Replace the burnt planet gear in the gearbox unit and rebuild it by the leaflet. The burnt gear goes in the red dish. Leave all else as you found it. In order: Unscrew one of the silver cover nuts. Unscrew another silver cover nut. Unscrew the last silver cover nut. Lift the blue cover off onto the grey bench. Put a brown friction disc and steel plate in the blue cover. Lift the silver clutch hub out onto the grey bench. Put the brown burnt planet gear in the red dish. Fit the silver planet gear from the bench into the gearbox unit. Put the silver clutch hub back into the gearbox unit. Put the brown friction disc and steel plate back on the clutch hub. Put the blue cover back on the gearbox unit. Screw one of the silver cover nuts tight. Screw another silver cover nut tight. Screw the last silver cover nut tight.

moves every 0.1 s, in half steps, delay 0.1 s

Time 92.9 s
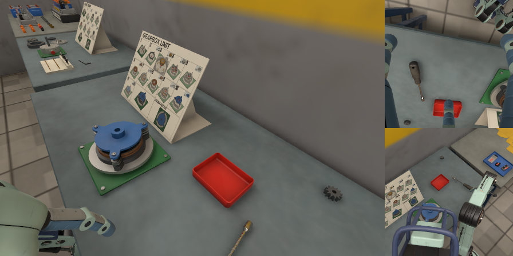C539 R462568263500600500467500594142t500418647i571541647m429541647e392480309

hold
B501498500
B503493500
B505486500
B507479499
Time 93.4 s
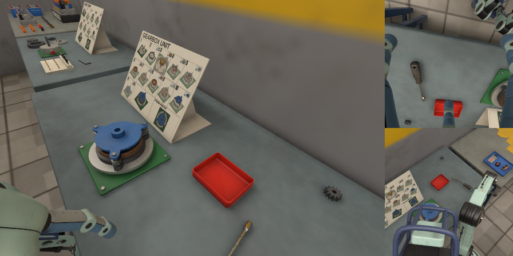C539 R463568261500600500467500594142t500418647i571541647m429541647e393480308

B509473499
B511470499
B511468499
B512466499
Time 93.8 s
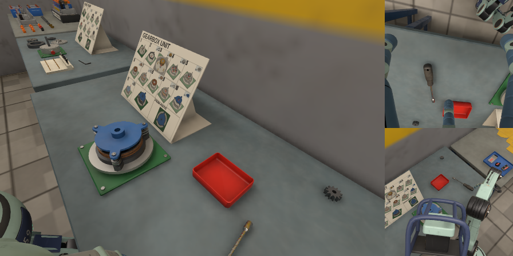C539 R470568251500600500467500594142t500418647i571541647m429541647e400480299

B512467499
B511470499
B509474499
B507479500
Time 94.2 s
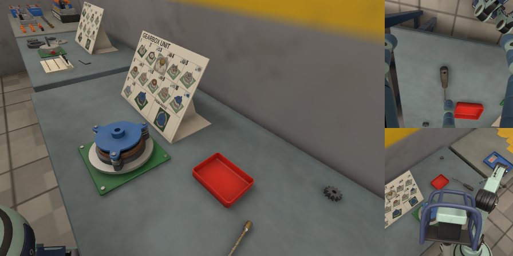C539 R480568239500600500467500594142t500418647i571541647m429541647e410480287

B505485500
B503492500
hold
hold
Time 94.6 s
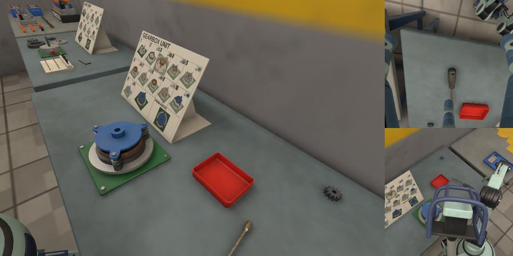C539 R484568234500600501467499594142t500418647i571541647m429541647e414480281

hold
hold
hold
hold
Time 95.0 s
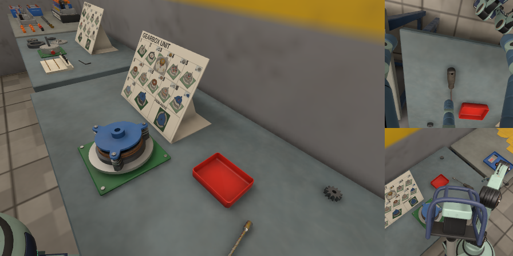C539 R483568235500600500467500594142t500418647i571541647m429541647e414480281

hold
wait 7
R492498522500516500500t500512500i490494500m510494500
R482498546500534500500
R472502575500552500500t500511500i490495500m510495500
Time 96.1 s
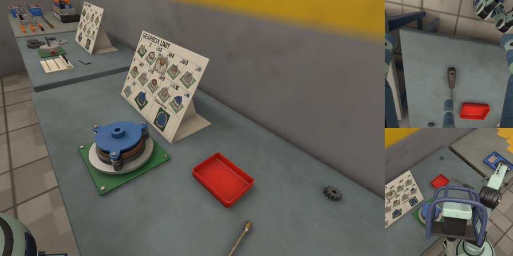C539 R483568236500600500471500596142t500420647i569540647m431540647e413479282

R463508595500568500500t500507499i491495499m509495499
R459514606500576500500t500506500i491495500m509495500
R458518608502578500500t500505500i491494500m509494500
R458522608502578500500t500506500i490494500m510494500
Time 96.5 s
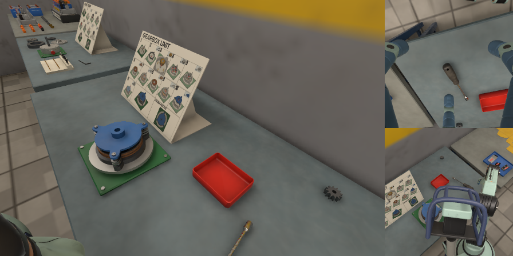C539 R475570255501600499519501598114t500434647i555532647m445532647e401477290

R454522611502580502500t500507500i490494500m510494500
R454520611502580502500t500508500i490495500m510495500
R454516613502580500500t500508500i490494499m510494499
R454514619502582500500t500508500i490494495m510494495
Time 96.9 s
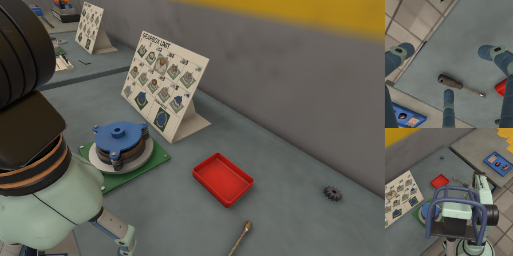C539 R466574279500600499570501571092t500442647i544526647m456526647e387476290

R454512619504580499500t500508500i490494491m510494491
R453510613504578499500t500508500i489494487m511494487
R452510611504580501500t500511495i490494490m510494490
R454510611504580501500t500512492i490495494m510495494
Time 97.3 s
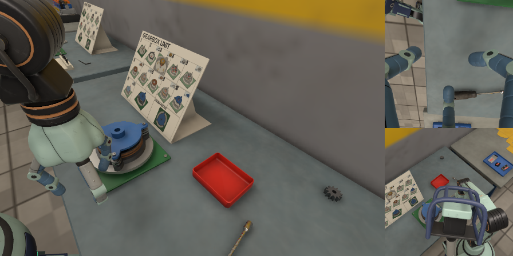C539 R456577305501600498598499517065t500451647i531518639m469518639e381476282

R454510613504580501500t500512489i491495498m509495498
R453510613502580502500t500512489i490494499m510494499
R449510614502580502500t500510493i495497500m505497500
R449510616504582499500t500508497i496497500m504497500
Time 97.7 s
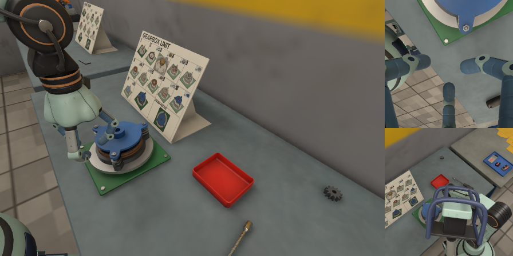C539 R446579328501600498591499459038t500466636i520512633m480512633e389476277

R449510616504582499500t500506499i498499500m502499500
R454508611502576502500t500505500i498499500m502499500
R457508606502572502500t500504500
R469510581502558502500t500504500i498499499m502499499
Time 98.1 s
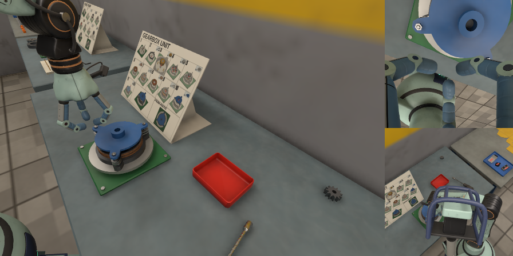C539 R435581353501600498552498415026t500475632i516509633m484509633e401477286

R478510553504540501500t500509496i490494493m510494493
R488506525502520502500t500503499i496498498m504498498
R495502507502506500500t500508496i490494494m510494494
Rt500499502i505503504m495503504
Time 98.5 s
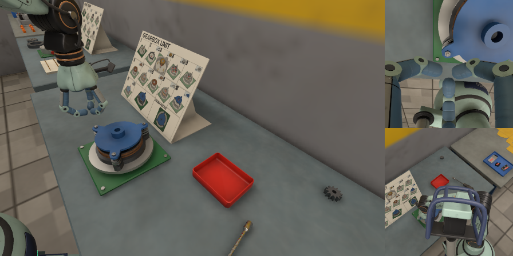C539 R430583365500600499523499403011t500483630i510506629m490506629e405478294

hold
R502504500500496500500
R502522500500480500500
R502540500500464500500
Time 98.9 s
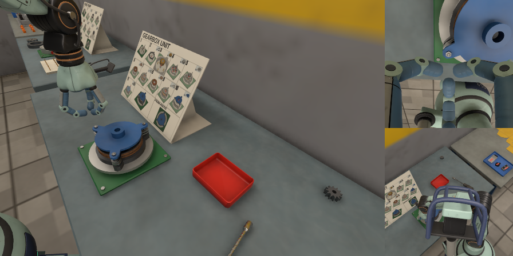C539 R430583366500600500523499403017t500482632i514508632m486508632e405478294

R500548500500460500500
R498546500500464500500
R498536502500478500500
R500526502500492500500
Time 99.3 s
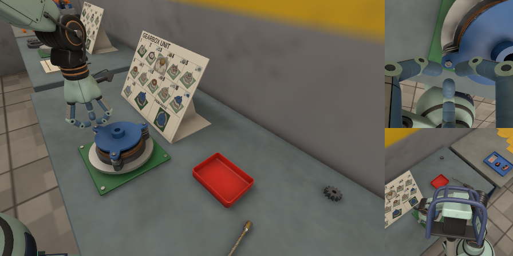C539 R430591365500600499546499411019t500482632i515509633m485509633e407479299

R500514502
hold
hold
hold
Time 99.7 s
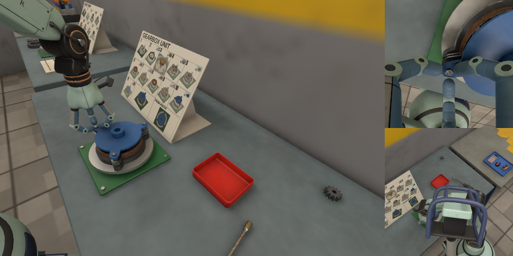C539 R430596366500600499552499414019t500482632i515509633m485509633e408480301

R500500500500498500500t500505500i496497500m504497500
hold
R500502500500496500500t500505500i495497500m505497500
R500502500500494500500t500504500i495498500m505498500
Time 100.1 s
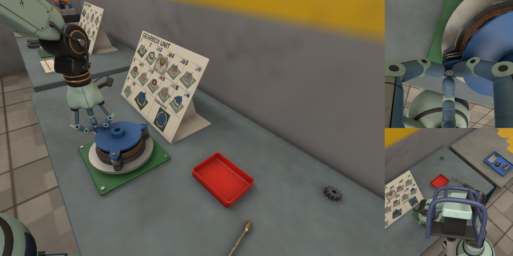C539 R430596366500600499553499415012t500486632i512507633m488506633e408480301

R500500500500486500500t500504500i495498500m505498500
R500500500500472500500t500504500i499500500m505498500
R500500500500438502500t500504500i500500499m500500499
R500500500500406502500t500502498i495497496m505497496
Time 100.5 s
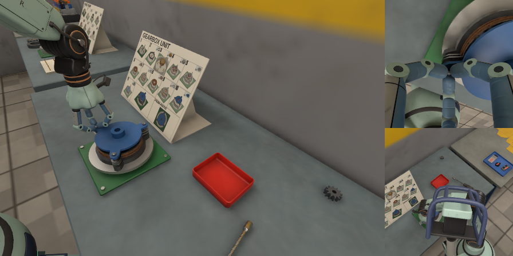C539 R430596366500600499567499426006t500490633i510506634m491505634e408480301

R500502498500390500500i493495495m506497495
R500502498500388500500t500502498
R500502500500388500500
R500502500500388500500i493497497
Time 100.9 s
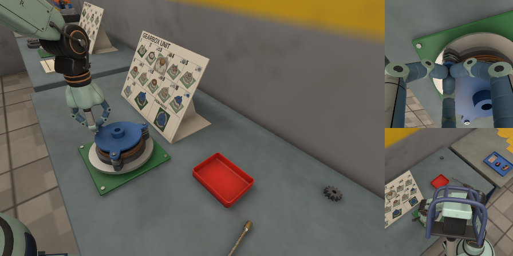C539 R430596366500600500600500497005t500490632i510505633m492505633e408480301

R500502500500386500500
R498502500500388500500
R498502500500388500500
R500502500498388500500
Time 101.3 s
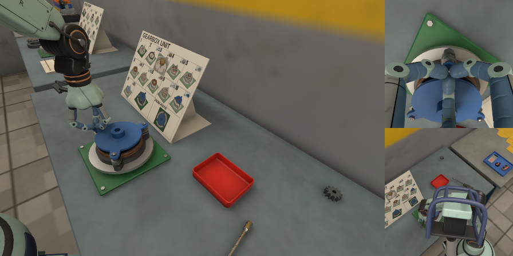C539 R430596366501600500568499573005t500490632i509505633m491505633e408480301

R500502500498386500500t500504498i493497496m508497496
R500502500500386500500t500504497i492497495m508496495
R498502498500390500500
R498502498500388500500t500506496i490496494m510496493
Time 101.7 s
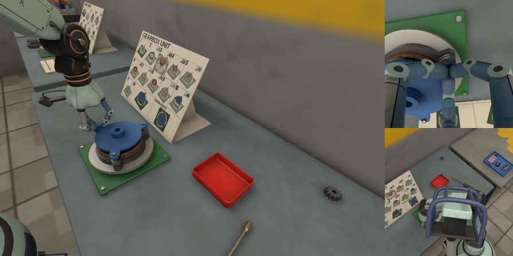C539 R431596366500600501489500599005t500490632i509505633m491505633e408480301

R498502498500388500500
R498502498500388500500i489495493m511495492
R498502498498386500500t500507495i488495492m512494491
R500502498498388500500
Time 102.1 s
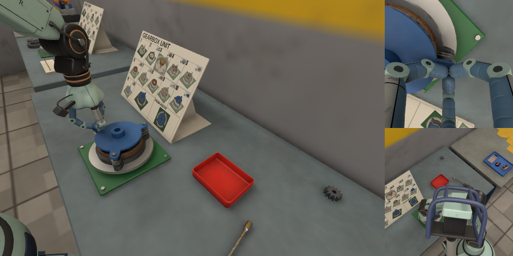C539 R431596366500600501419499558004t500490632i509505633m491505633e408480301

R500504498500386500500t500508494i487495491m513494490
R498504498500388500500t500509494i487494490m514493489
R498504500500388500500
R500504500500388500500t500510493i485494489m515493488
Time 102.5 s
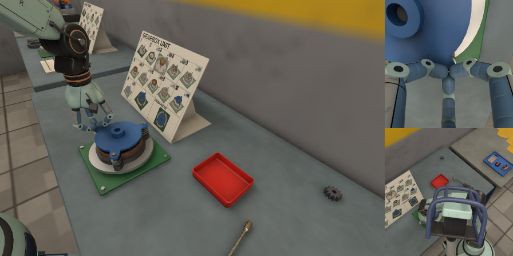C539 R430596366500600500403500477004t500490632i509505633m491505633e408480301

R500504500500388500500
R498504500500396500500t500511492i484493488m516492487
R498504500500436500500i483492487m517491486
hold
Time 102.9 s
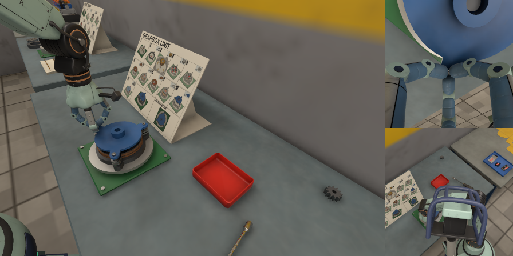C539 R430596366500600500447500415004t500490632i509505633m491505633e408480301

Rt500512491i482492486m518491485
R498504500500500500500t500513490i481492485m519490484
hold
Ri480491483m520490482
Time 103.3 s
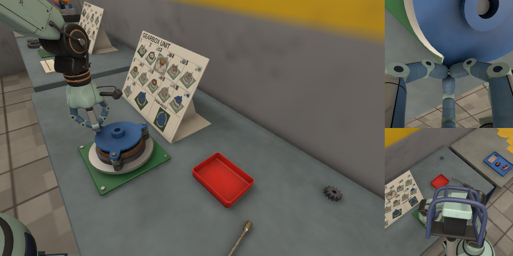C539 R430596366500600500451500413004t500490632i509505633m491505633e408480301

R500500500500500500500t500514489
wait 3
R498502500500502500500t500512491i482492486m518491485
R498504498500506500500t500505497i492496495m508496495
R498504498500510500500t500499500i501500500m499500500
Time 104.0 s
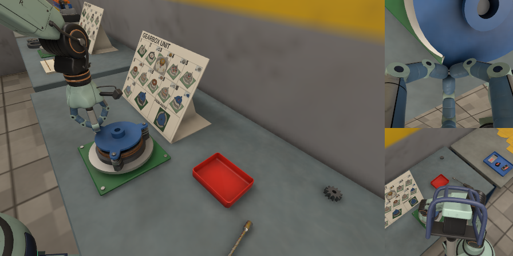C539 R430596366500600500451500413004t500490632i509505633m491505633e408480301

R498504498500520500500t500497500i502501500m498501500
R498506500500558500500t500495500i504503500m495503500
R500504500500596500500
R500502500500610500500t500497500i503502500
